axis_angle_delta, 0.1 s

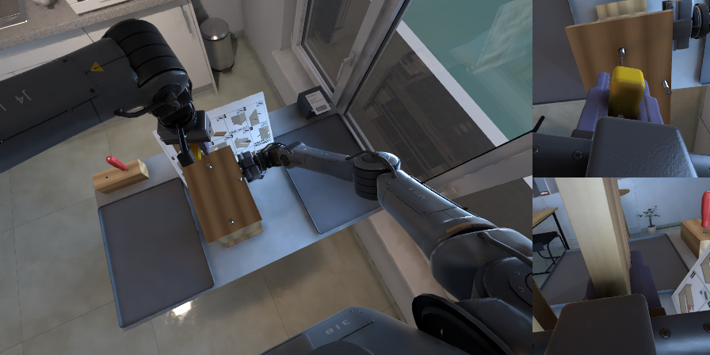R 505 11 221, 0 100 1, 100 0 0, 20. L 507 30 452, 0 0 -100, -33 -95 0, 26. Base. Camera 209 -21 963, 30 -13 -94, -40 -92 0

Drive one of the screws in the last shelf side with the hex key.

right position: 0.0 0.0 0.0; rotation: -0.79 0.37 0.48 0.5; gripper: 0.0
left position: 0.0 0.0 0.0; gripper: 0.0
base: 0.0 0.0 0.0
